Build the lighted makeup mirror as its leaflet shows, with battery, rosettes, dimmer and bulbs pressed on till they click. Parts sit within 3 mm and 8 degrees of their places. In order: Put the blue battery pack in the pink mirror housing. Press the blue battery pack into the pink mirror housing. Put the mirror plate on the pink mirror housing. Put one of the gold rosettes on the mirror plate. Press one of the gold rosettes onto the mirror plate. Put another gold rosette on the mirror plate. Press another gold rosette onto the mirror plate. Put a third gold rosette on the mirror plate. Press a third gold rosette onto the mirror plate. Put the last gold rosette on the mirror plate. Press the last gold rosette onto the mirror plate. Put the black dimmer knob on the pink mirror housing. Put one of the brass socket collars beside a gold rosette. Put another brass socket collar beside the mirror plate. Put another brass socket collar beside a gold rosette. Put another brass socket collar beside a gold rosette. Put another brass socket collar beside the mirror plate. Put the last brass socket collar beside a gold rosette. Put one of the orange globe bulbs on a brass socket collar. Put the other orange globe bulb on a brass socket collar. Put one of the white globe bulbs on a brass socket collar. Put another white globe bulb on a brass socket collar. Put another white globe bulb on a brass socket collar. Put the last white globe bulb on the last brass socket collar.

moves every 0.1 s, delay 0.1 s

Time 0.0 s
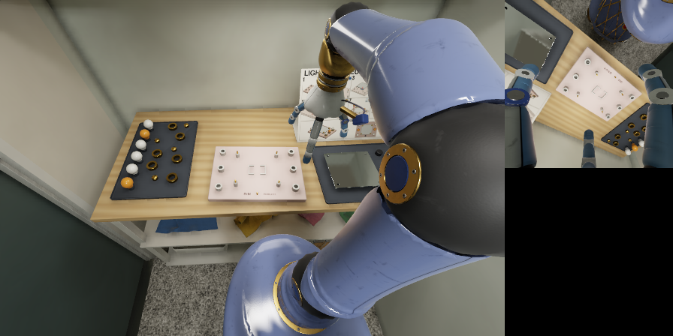C554 R541603347501600500401501486142t500418647i571541647m429541647e535532266

hold
R505502501500503500500t500506500i495497500m505497500
R514505502500507500500t500512500i490494500m510494500
R526511505500510500500t500511500i490494500m510494500
R537516507500511500500t500509499i491495499m509495499
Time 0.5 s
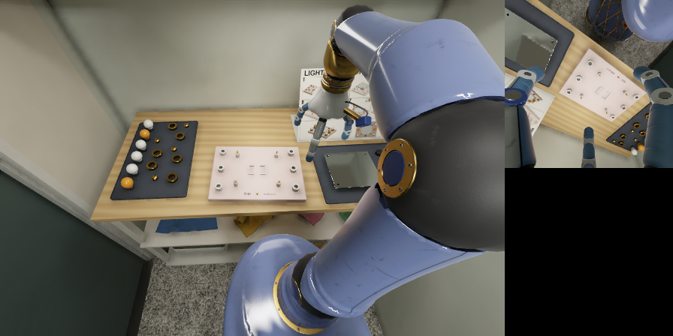C554 R545605348501600500400500492129t500427647i563536647m437536647e535532267

R545519508500513500500t500506500i491495500m509495500
R550520509500514499500t500505500i490495500m510495500
R552520509501515499500t500506500i490494500m510494500
R552521509501516499500t500507500i490494500m510494500
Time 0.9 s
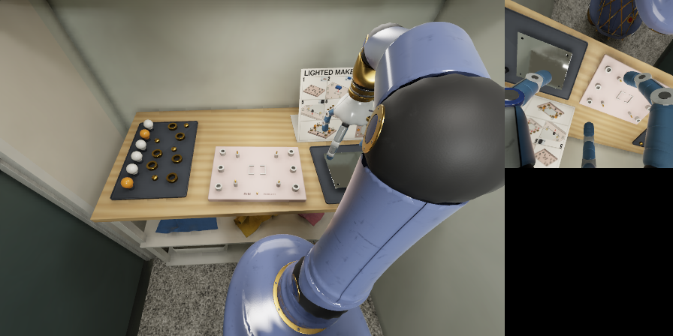C554 R564613351500600499401500511106t500436647i552530647m448530647e535533276

R551521509500517499500t500508500i490494500m510494500
R551521509500517499500t500508500i490494500m510494500
R551521509501517499500t500508500i490494500m510494500
R551521509501517499500t500508500i490494500m510494500
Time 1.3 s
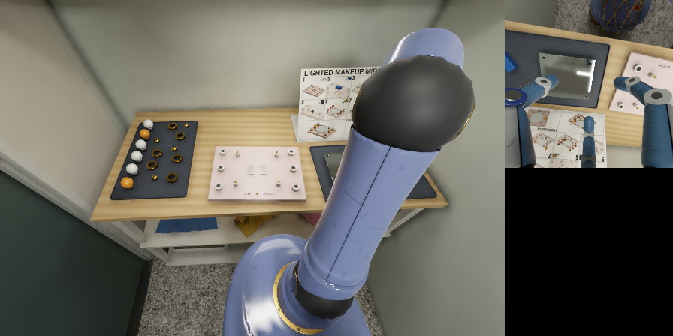C554 R586622354500600499406500535081t500446647i540523647m460523647e538537290

R552521509501517499500t500508500i489494500m511494500
R551521509501517499500t500511500i491495500m509495500
R551521509501517499500t500512500i495497500m505497500
R552521509500517499500t500512500i497498500m503498500
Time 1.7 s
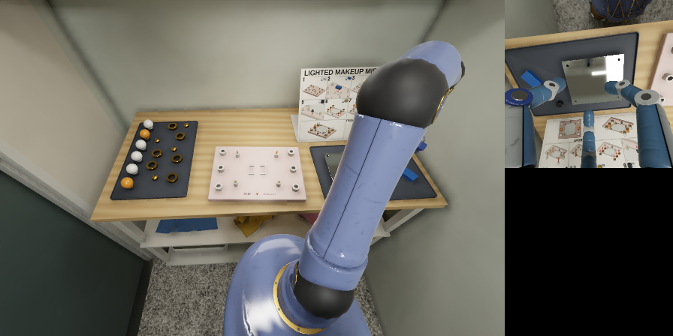C554 R607631358500600499418500557056t500457647i528516647m472516647e547545305

R552521510500516499500t500502499i498499499m502499499
R551521509501515499500t500506498i489494496m511494496e532534525
R550521509501514499500t500503500i499500500m501500500
R548520509501513499500i502501501m498501501
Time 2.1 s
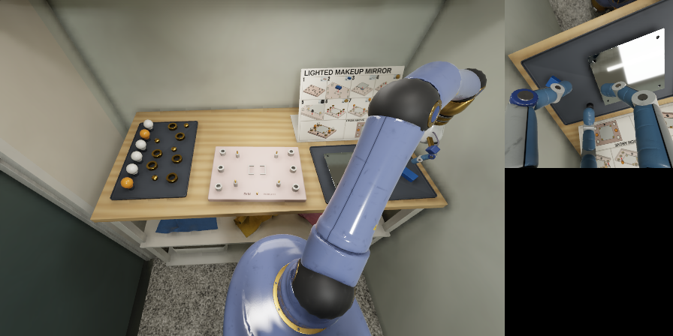C554 R629640361500600498434501575040t500466646i522513645m478513645e561559317

R540517507501512499500t500503501
R529512505501511499500t500505499i494497498m506497498
R516507504501508499500t500502500i501501500m499501500
R507503502501504499500
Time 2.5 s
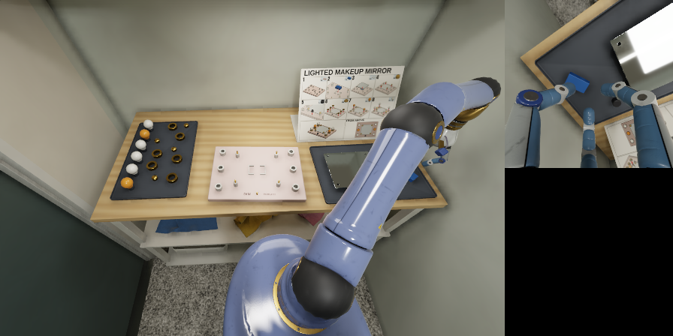C554 R644646363500600498447502585038t500471646i522513646m478513646e575573322

Ri504502501m496502501
hold
hold
hold
R497500503500499500500t500496500i504502500m497502500
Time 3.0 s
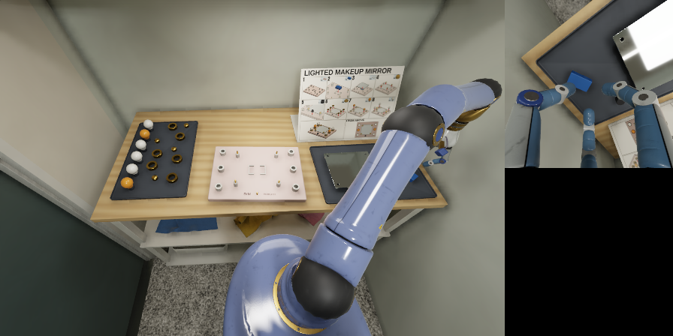C554 R645647364501600499449501586043t500470646i525515646m474515646e576575322

R494500506500498500500t500491500i508505500m492505500
R493499507500497500500
R493499506500497500500
R496500504
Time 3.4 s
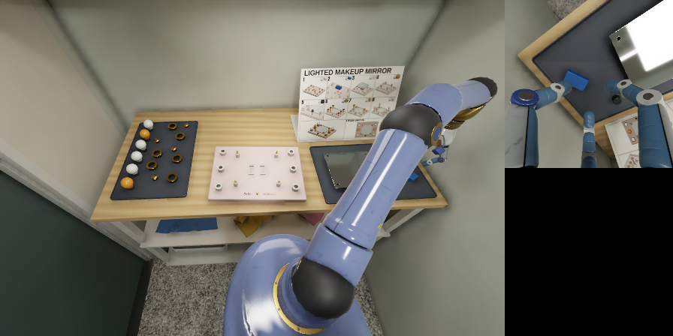C554 R643647366501600499447501585057t500463647i532519646m469518646e575574322

hold
hold
hold
B500499499
B501494489
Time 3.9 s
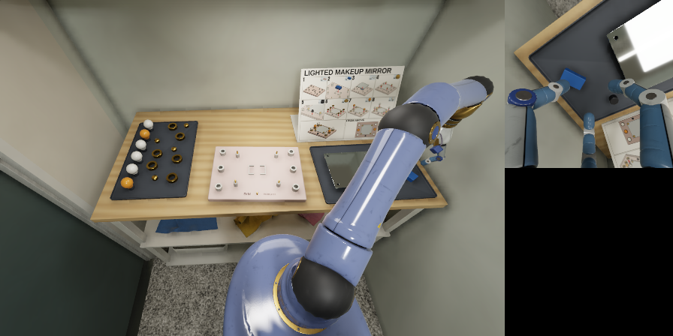C554 R642647367501600499445501584061t500461647i533520646m467520646e574574323

B503486474
B505480463
B505481464
B503488476
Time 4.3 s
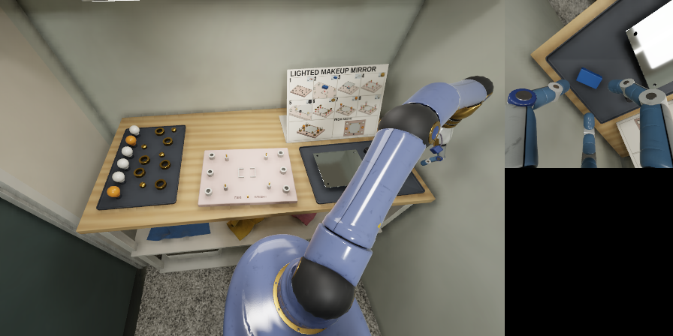C554 R642647367501600499445501584062t500461647i533520646m467520646e574574323

hold
hold
hold
hold
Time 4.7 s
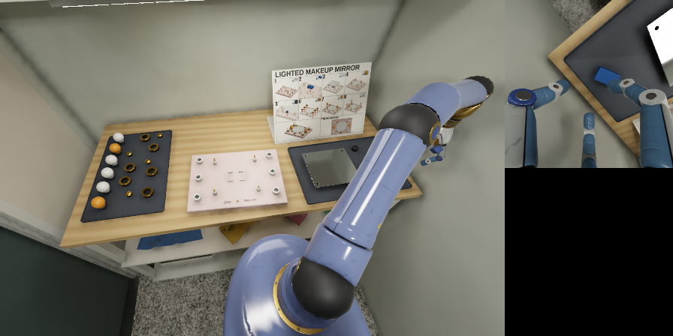C554 R643647367501600499445501584062t500461647i533520646m467520646e575574323

hold
R499500500
R497505503500498500500
R494510506500497500500
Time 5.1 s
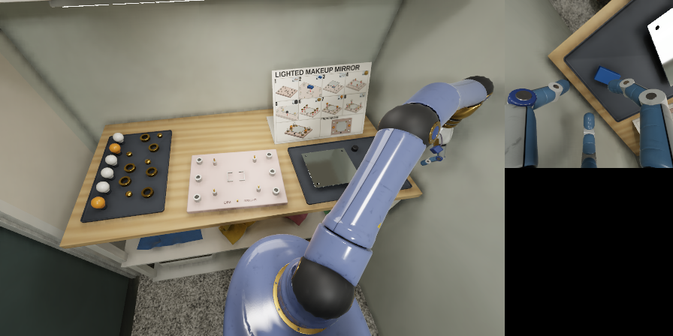C554 R642647367501600499445501584062t500461647i533520646m467520646e574574323

R489518509500496500500
R486524512500495500500
R486528512500495501500
R489529510500496501500
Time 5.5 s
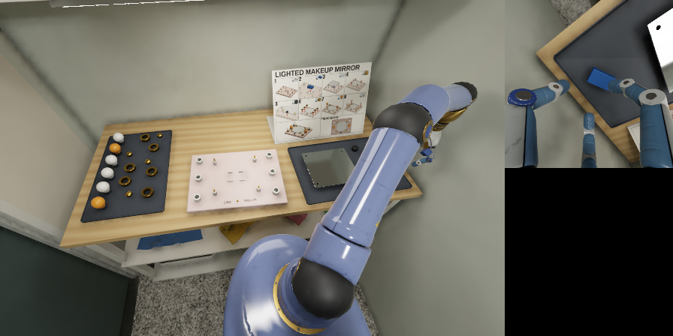C554 R638654371501600499441501580062t500461647i533520646m467520646e572576325

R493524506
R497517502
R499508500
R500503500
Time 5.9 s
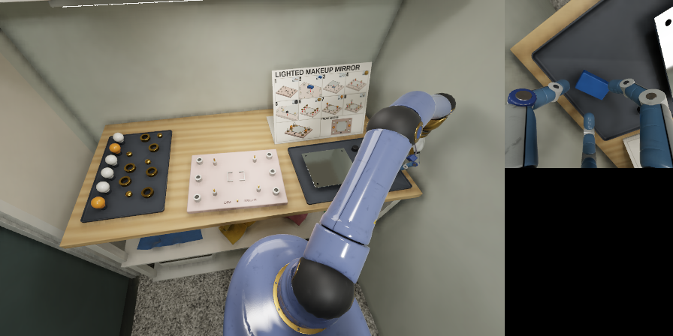C554 R635664373500600499438501578062t500461647i533520646m467520646e572579328

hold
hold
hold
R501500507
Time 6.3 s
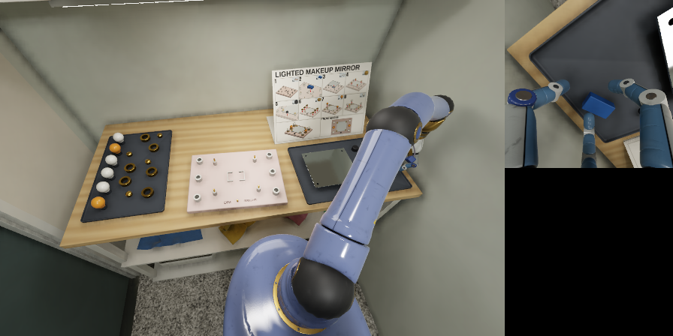C554 R635665373500600499438501578062t500461647i533520646m467520646e572580328

R502500514
R503501518
R502501516
R501500510
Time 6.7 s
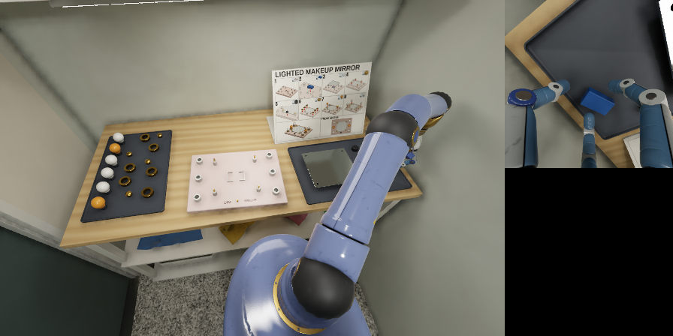C554 R636665378500600499438501578062t500461647i533520646m467520646e574584329

hold
hold
hold
hold
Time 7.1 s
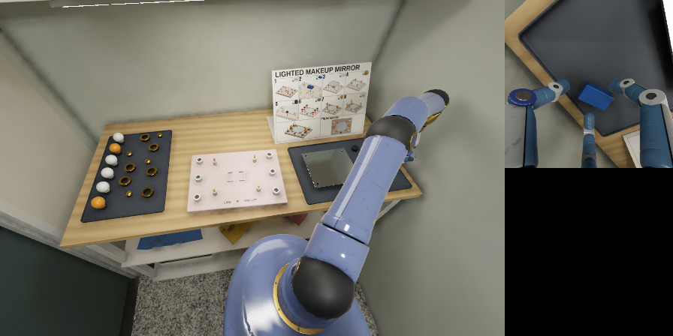C554 R636665381500600499438501578062t500461647i533520646m467520646e575587330

R497496497
R495492495
R493490493500501500500
R494492493
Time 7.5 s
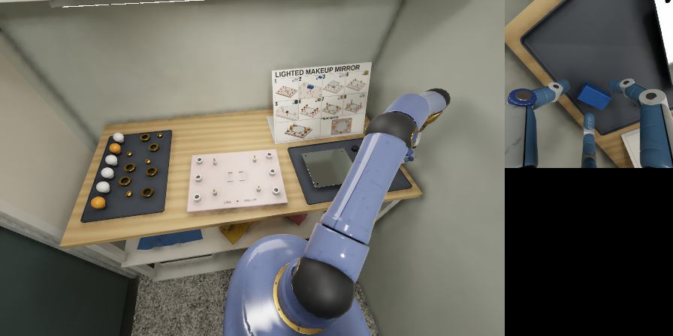C554 R635663380500600499438500578062t500461647i533520646m467520646e574584329

R496495496
R498498498
hold
hold
B503498500
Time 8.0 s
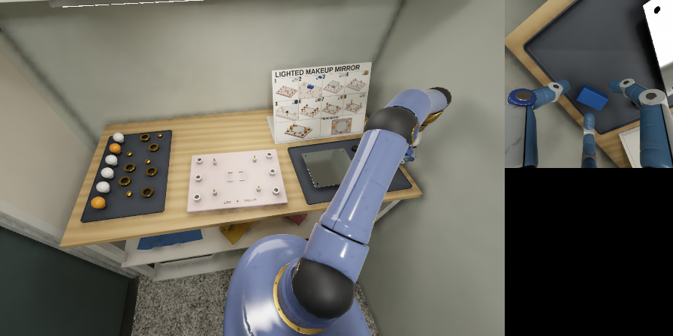C554 R633661378500600499438501579062t500461647i533520646m467520646e571580329

B510492500
B518485500
B522482499
B518485499
